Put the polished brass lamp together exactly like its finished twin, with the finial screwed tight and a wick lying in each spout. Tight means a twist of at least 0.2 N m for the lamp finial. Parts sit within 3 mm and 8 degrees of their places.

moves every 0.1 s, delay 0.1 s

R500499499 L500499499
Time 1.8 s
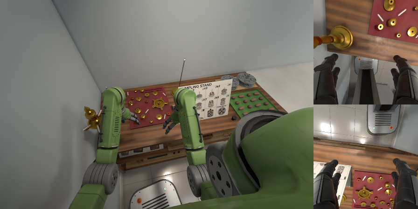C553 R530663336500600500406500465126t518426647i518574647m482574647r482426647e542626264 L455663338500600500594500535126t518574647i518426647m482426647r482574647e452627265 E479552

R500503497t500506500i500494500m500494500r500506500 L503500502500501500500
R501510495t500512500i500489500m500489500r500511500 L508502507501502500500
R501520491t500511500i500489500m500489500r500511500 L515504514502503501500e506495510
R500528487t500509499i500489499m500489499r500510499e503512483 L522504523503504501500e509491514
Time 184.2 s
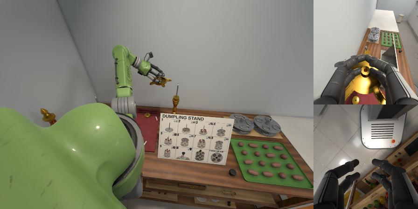C542 R560713221500600500436500577029t518477647i518523646m482523646r482477647e512634163 L507594418581557508510500400000t519503646i518494646m482484645r482515646e468588342 E550542

L545497502500503500500
Re501500500 L553498503500503500500e525502509
L551499502500503500500
L542500502
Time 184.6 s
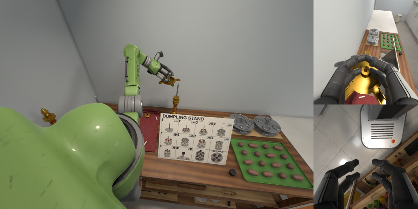C542 R560712221500600500436500577029t518477647i518523646m482523646r482477647e512634163 L524594419582557505506500400000t519503646i518494646m482484646r482515646e476588345 E550542

L527502500501501500500
L515503499
L505504498
L501505498
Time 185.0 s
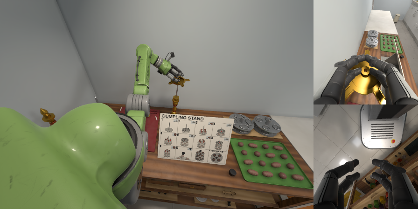C542 R559712221500600500436500577029t518477647i518523646m482523646r482477647e511634163 L537595420582558503504500400000t519503646i518494646m482484646r482515646e482589347 E550542

L500506498
L500507498
L500511498
L500518498
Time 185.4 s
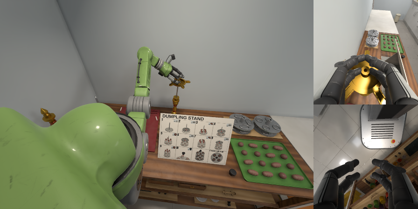C542 R559712221500600500436500577029t518477647i518523646m482523646r482477647e512634163 L538599420582557503504500400000t519503646i518494646m482484645r482515646e482591346 E550542

L499526498
L499533498
L500535498
L500532498
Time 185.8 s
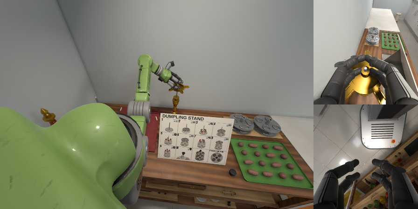C542 R560712221500600500436500577029t518477647i518523646m482523646r482477647e512634163 L537610420582558503504500400000t519503646i518494646m482484646r482515646e482597345 E550542

L500525498500500500500
L500521498
L500514498
L500511498
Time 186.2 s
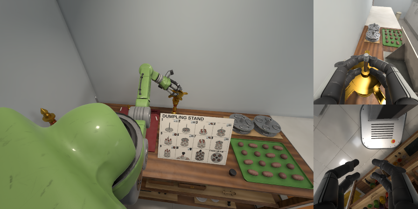C542 R560712221500600500436500577029t518477647i518523646m482523646r482477647e512634163 L538622420582557503504500400000t519503646i518494646m482485645r482515646e482603343 E550542

L500505498
hold
hold
hold
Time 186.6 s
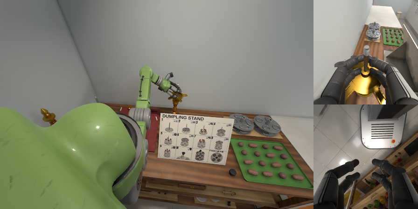C542 R560712221500600500436500577029t518477647i518523646m482523646r482477647e512634163 L538625420582557503504500400000t519503646i518494646m482484645r482515646e482605343 E550542

hold
hold
L499499497
hold
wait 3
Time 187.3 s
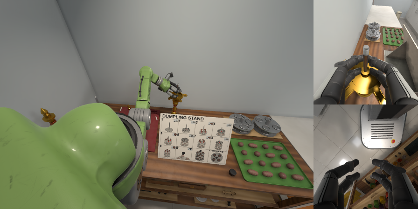C542 R559712221500600500436500577029t518477647i518523646m482523646r482477647e512634163 L537625420582557503504500400000t519503646i518494646m482484646r482515646e482605342 E550542

Lt500477484i500534476m500536479r500464478
Lt500496494i500513490m500518491r500482491
Lt500519501i500487500m500495500r500506500
Lt500521501i500476501m500486501r500515501
Lt500523502i500476503m500485501r500517501
L500499499t500513501m500488501r500513501
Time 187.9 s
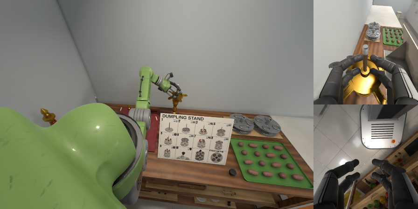C542 R559712221500600500436500577029t518477647i518523646m482523646r482477647e512634163 L537625420582558503504500400025t519521646i518480646m482476646r482523646e482605342 E550542

Lm500496500r500504500
hold
L497496498m500501500
L490492498
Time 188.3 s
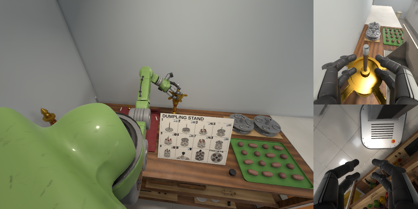C542 R559712221500600500436500577029t518477647i518523646m482523646r482477647e512634163 L537625420582557503504500400043t519530647i518470646m482469646r482531647e482605343 E550542

L480486497500501501500
L471480497500501502500
L460477497500499506500
L448481495499494512500e483490497
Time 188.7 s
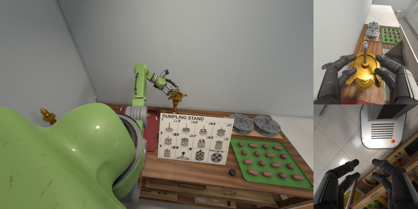C542 R559712221500600500436500577029t518477647i518523646m482523646r482477647e512634163 L528619420581559503504500400044t519530647i518470646m482470646r482530647e479602343 E550542

L441492494498485513500
L440505494498474509500
L441518495499466505500
L443526495500463501500
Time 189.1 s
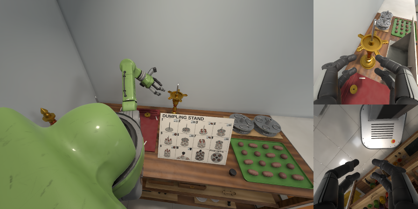C542 R560712221500600500436500577029t518477647i518523646m482523646r482477647e512634163 L503618419568570522531500405044t519530647i518470646m482470646r482530647e471603337 E550542

L445531496501463498500
L447535497502464497500
L448537498503466497500
L449537498504468498500
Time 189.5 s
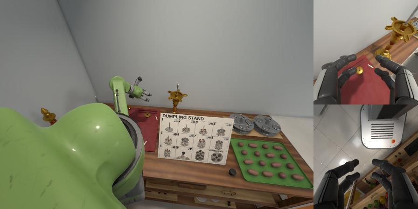C542 R560712222500600500436500577029t518477647i518523646m482523646r482477647e512634164 L480632419549568554575499434044t519530647i518470646m482470646r482530647e467620320 E550542

L450538498505470498500
L450538499506472498500
L449538499506475499500
L448538499505477500500
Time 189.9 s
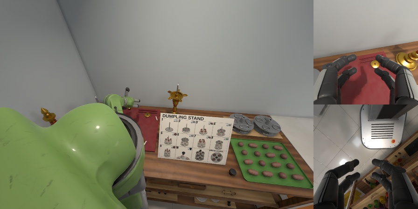C542 R560712222500600500436500577029t518477647i518523646m482523646r482477647e512634164 L458647419525562574595499469044t519530647i518470646m482470646r482530647e468632306 E550542

L449537500504480500500
L449537501504483500500
L452534501503486501500
L457530500502489501500
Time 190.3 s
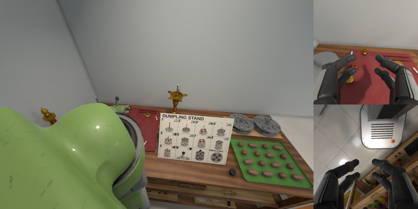C542 R560712222500600500436500577029t518477647i518523646m482523646r482477647e512634164 L435663420505558581600499495044t519530647i518470646m482470646r482530647e466637301 E550542

L467523500501493501500
L477517500
L487509500500498501500
L495504499
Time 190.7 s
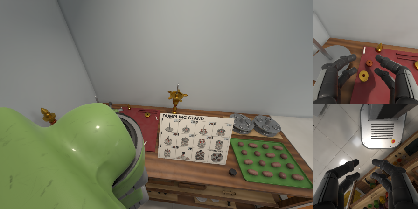C542 R560712222500600500436500577029t518477647i518523646m482523646r482477647e512634164 L422672420498557582600499503044t519530647i518470646m482470646r482530647e463638302 E550542

hold
hold
hold
hold
hold
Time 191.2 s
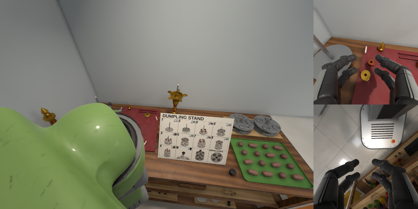C542 R560712222500600500436500577029t518477647i518523646m482523646r482477647e512634164 L422672420497558582600500504044t519530647i518470646m482470646r482530647e463638303 E550542

L501499500
L502499501
hold
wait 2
L500505498
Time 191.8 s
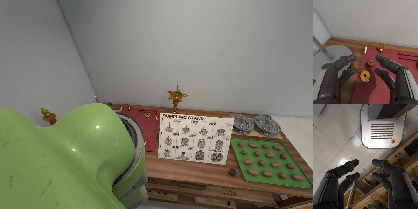C542 R560712222500600500436500577029t518477647i518523646m482523646r482477647e512634164 L422672421497558582600500504044t519530647i518470646m482470646r482530647e463638303 E550542

L500513498501500500500
L501520498
L501523499
L501521500500500500500
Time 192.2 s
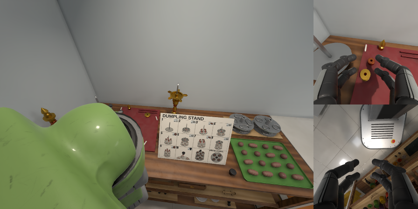C542 R560712222500600500436500577029t518477647i518523646m482523646r482477647e512634164 L422677420497557582600500504044t519530647i518470646m482470646r482530647e463639303 E550542

L500519499
L501514499
L501510499
hold
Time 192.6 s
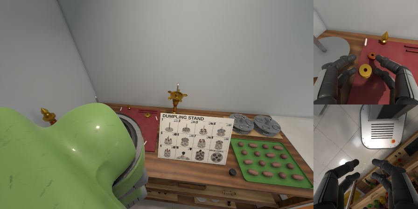C542 R560712222500600500436500577029t518477647i518523646m482523646r482477647e512634164 L422686420497557582600500504044t519530647i518470646m482470646r482530647e463640303 E550542

L500501499
L500499499
hold
Lt500497500i500502500m500503500r500497500
Lt500495500i500505500m500505500r500495500
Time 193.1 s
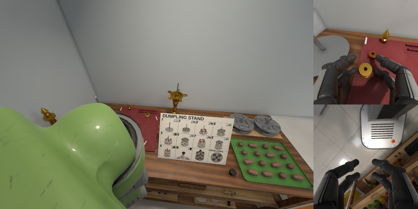C542 R560712222500600500436500577029t518477647i518523646m482523646r482477647e512634164 L422687421497557582600500504044t519530647i518470646m482470646r482530647e462640303 E550542

Lt500495500r500495500
Lt500495500i500505500m500505500r500495500
Lt500495500i500505500m500505500r500495500
Lt500495500m500505500r500495500
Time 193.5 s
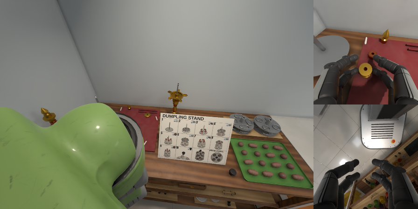C542 R560712222500600500436500577029t518477647i518523646m482523646r482477647e512634164 L422687421497557582600500504032t519524647i518475646m482476646r482525647e462640303 E550542

Lt500495500i500505500m500505500r500495500
Lt500495500i500504500m500505500r500495500
Lt500495500i500504500m500505500r500495500
Lt500495500i500504500m500505500r500495500
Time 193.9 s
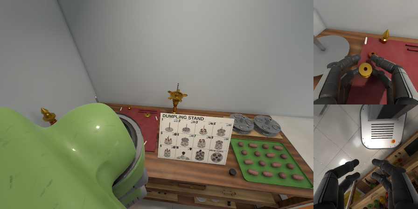C542 R560712222500600500436500577029t518477647i518523646m482523646r482477647e512634164 L422687421497557582600500504020t519517647i518481646m482481646r482519647e462640303 E550542

Lt500495500i500504500m500505500r500495500
Lt500495500i500504500m500505500r500495500
Lt500495500i500505500m500501500r500500499
Lt500495500i500505500m500500499r500500499
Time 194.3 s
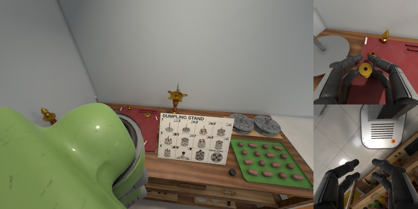C542 R560712222500600500436500577029t518477647i518523646m482523646r482477647e512634164 L422687421497557582600500504010t519511647i518485646m482484648r482516647e462640303 E550542

Lt500495500i500505500
Lt500496500i500505500
Lt500497500i500505500
Li500505500
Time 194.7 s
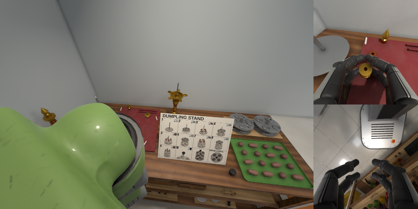C542 R560712222500600500436500577029t518477647i518523646m482523646r482477647e512634164 L422687421497557582600500504000t519505647i518491647m482483647r482517646e462640303 E550542

Li500502499m500502499r500499499
Lt500495498i500506497m500507498r500493498
Lt500491496i500511494m500512496r500488496
L501498499t500488494i500516492m500517494r500483494
L501497499t500489494m500517493r500483493
L500496500
L500493500
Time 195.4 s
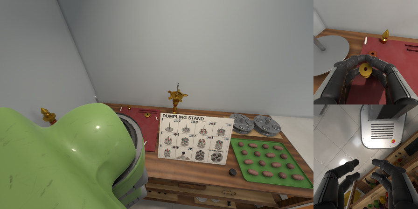C542 R560712222500600500436500577029t518477647i518523646m482523646r482477647e512634164 L422687420497557582600500504000t519503646i518493646m482483647r482516647e463640303 E550542

L500487499
L502480499500501500500
L510471499501504500500
L520464498501509500500
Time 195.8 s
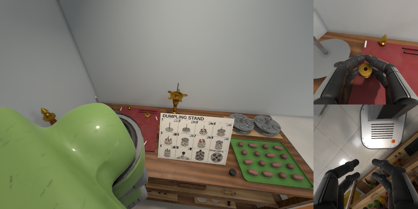C542 R560712222500600500436500577029t518477647i518523646m482523646r482477647e512634164 L423681420498557582600500503000t519503646i518493646m482483647r482516647e463639303 E550542

L531457498501516500500
L539453498501522500500e498495504
L543451499501527500500r500485494e494491511
L545451499500531499500e489486518
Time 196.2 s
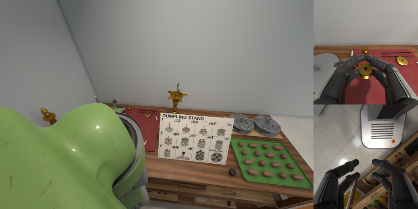C542 R560712222500600500436500577029t518477647i518523646m482523646r482477647e512634164 L436663420517556581598500479000t519503646i518493646m482485646r482514646e464637302 E550542

L546451500500534499500e486480528
L546452501500536500500
L547452502500537500500
L547452502499537500500
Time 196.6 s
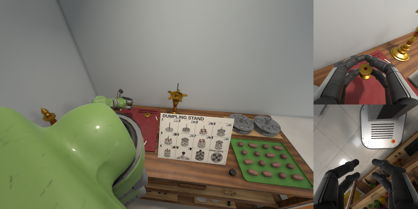C542 R560712222500600500436500577029t518477647i518523646m482523646r482477647e512634164 L456644419552556564577501437000t519503646i518493646m482485646r482514646e459631311 E550542

L548452502499534500500
L548451503500531500500
L549452502500528500500
L549451501499524500500
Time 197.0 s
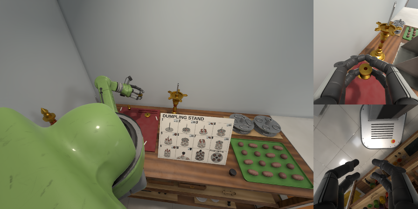C542 R560712221500600500436500577029t518477647i518523646m482523646r482477647e512634163 L477625420575557534541500409000t519503646i518493646m482486646r482514646e457615328 E550542

L549452501499521501500
L547453500500518501500
L543458500500514500500
L536465499500510500500
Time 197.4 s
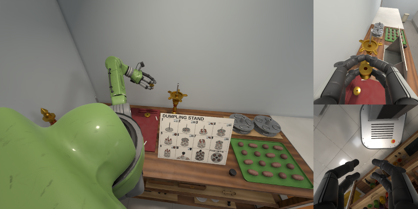C542 R560712221500600500436500577029t518477647i518523646m482523646r482477647e512634163 L497605419581558511513500401000t519503646i518493646m482486646r482514646e462597341 E550542

L526474499500507500500
L518482498501504499500
L509492498
L503496498500501500500
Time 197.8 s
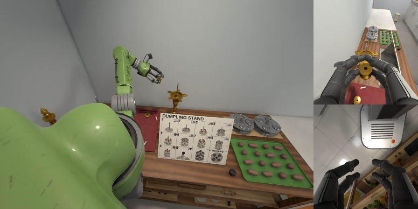C542 R560712221500600500436500577029t518477647i518523646m482523646r482477647e512634163 L507596419582557504504500400000t519503646i518493646m482486646r482514646e467587346 E550542

hold
hold
hold
hold
hold
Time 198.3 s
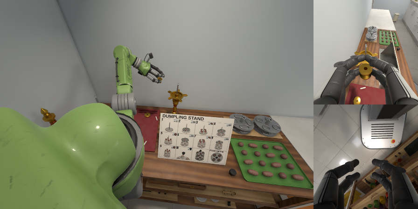C542 R560712221500600500436500577029t518477647i518523646m482523646r482477647e512634163 L507596419582558503504500400000t519503646i518493646m482486646r482514646e467587346 E550542

hold
L499499498
L499499497
hold
L500498498
hold
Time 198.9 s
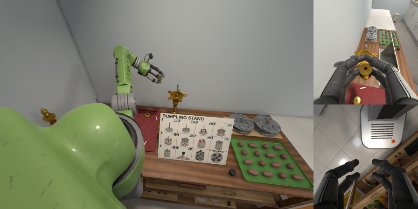C542 R560712221500600500436500577029t518477647i518523646m482523646r482477647e512634163 L507596419582558503504500400000t519503646i518493646m482486646r482514646e467587346 E550542

hold
hold
L513498499501500497500
Re501499500 L529498499501500493500e510516501
L544499500501500490500
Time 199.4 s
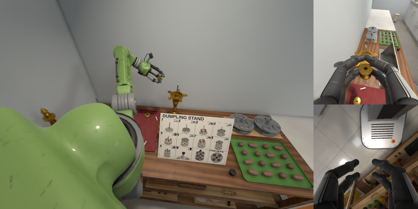C542 R560712221500600500436500577029t518477647i518523646m482523646r482477647e512634163 L509596419583556503504500400000t519503646i518493646m482486646r482514646e468587346 E550542

L551500501501500489500
L549501501501500489500
L541502500501499490500
L528504499500499493500
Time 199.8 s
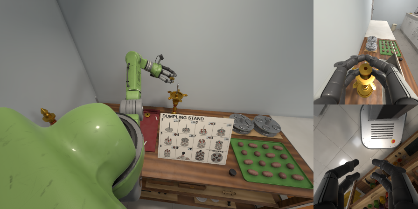C542 R560712221500600500436500577029t518477647i518523646m482523646r482477647e512634163 L528596420590544503503501400000t519503646i518493646m482486646r482514646e475595346 E550542

L515504499500500496500
L506505498
L502506498
L500507498
